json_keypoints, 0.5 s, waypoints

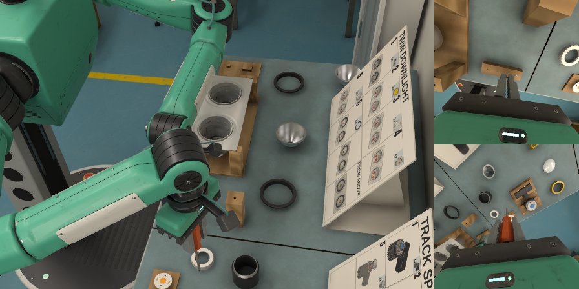R 551 -471 1063, 0 0 -100, -39 -92 0, 25. L 443 -226 849, 0 0 -100, 6 -100 0, 5. Base. Camera 738 -957 1868, -18 65 -74, 98 19 -6
{"right": {"points": [550.9, -471.3, 1182.9, 559.6, -450.1, 1063.0, 542.1, -491.3, 1062.8]}, "left": {"points": [442.5, -226.2, 969.1, 443.8, -238.1, 849.0, 442.3, -213.3, 849.1]}, "base": [0.0, 0.0, 0.000]}

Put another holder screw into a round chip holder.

{"right": {"points": [550.9, -471.2, 1183.1, 554.8, -461.4, 1063.1, 546.9, -479.8, 1063.0]}, "left": {"points": [444.7, -218.8, 1021.5, 448.8, -231.5, 901.5, 440.4, -206.5, 901.5]}, "base": [0.0, 0.1, 0.000]}
